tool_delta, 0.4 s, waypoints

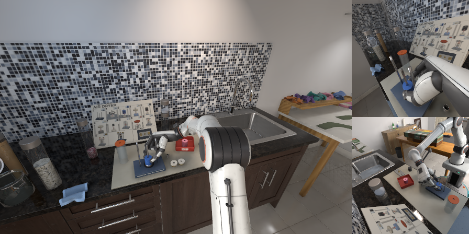R -143 549 593, -48 70 -53, -75 -1 66, 18, tips 22 39 176, 22 91 178, 9 64 89, -15 61 80, -31 60 72. Camera 618, 0 46 89, 100 0 0

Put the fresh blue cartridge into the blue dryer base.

R500500500500500500504t500497501i500504500m500500500r500501500l501500500
